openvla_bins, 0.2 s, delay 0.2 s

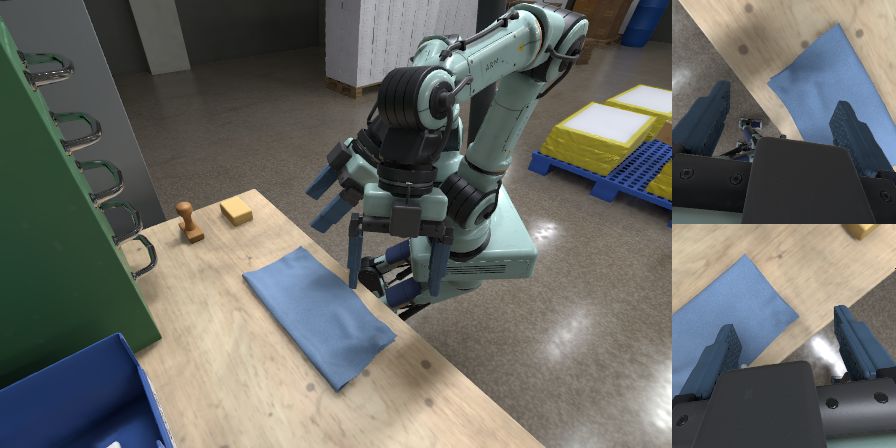R -32 -30 590, -66 65 39, -15 -62 77, 88. L 76 73 443, -5 94 34, -99 -8 7, 94. Camera 1354, 1 -78 -63

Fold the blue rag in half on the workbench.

119 111 136 127 133 123 254 133 124 122 128 128 128 255
